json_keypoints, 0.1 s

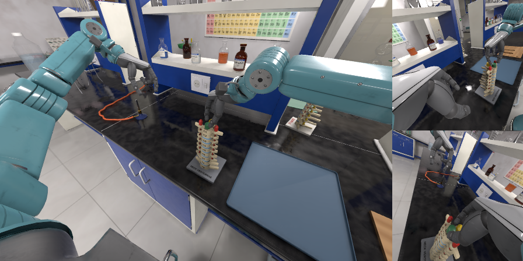R 476 136 273, -16 23 -96, 77 64 3, 13, tips 16 27 124, 15 65 125, 7 44 63. L 501 398 327, -27 -38 -88, -82 57 0, 29, tips 15 -16 125, 15 -77 126, 7 -43 74. Base. Head 23 40. Camera 129 34 528, 71 30 -64, 40 -92 0
{"right": {"points": [494.6, 109.0, 388.7, 463.3, 126.0, 273.0, 488.4, 146.7, 273.8], "thumb": [15.7, 27.2, 124.4], "index": [15.3, 65.0, 125.0], "middle": [6.8, 44.4, 63.1]}, "left": {"points": [533.9, 443.9, 432.7, 481.5, 411.8, 326.7, 521.4, 383.8, 326.7], "thumb": [14.9, -16.4, 124.7], "index": [15.3, -77.0, 125.7], "middle": [6.5, -43.4, 74.0]}, "base": [0.0, 0.0, 0.000], "head": [0.407, 0.693]}

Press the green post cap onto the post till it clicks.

{"right": {"points": [491.3, 98.9, 413.8, 458.1, 114.4, 298.0, 486.8, 138.0, 298.9], "thumb": [15.8, 23.8, 124.4], "index": [15.3, 68.5, 125.1], "middle": [6.8, 43.9, 68.8]}, "left": {"points": [533.6, 443.6, 432.5, 481.1, 411.5, 326.6, 521.2, 383.5, 326.5], "thumb": [15.2, -16.6, 124.7], "index": [15.3, -77.4, 125.7], "middle": [6.6, -43.7, 73.3]}, "base": [0.0, -0.2, 0.000]}
